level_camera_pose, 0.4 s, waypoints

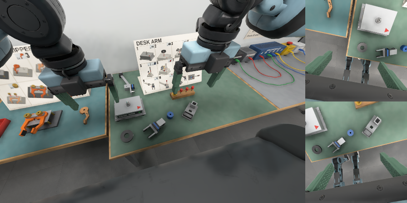R 125 213 229, 0 100 0, 97 0 24, 110. L -172 244 190, 0 100 0, 97 0 24, 110. Base. Head -14 52. Camera 483, 0 79 62, 100 0 0
R531553307500600500597500524110 L457561298500600500597500524110 B500500500 E500500

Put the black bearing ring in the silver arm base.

B513545446
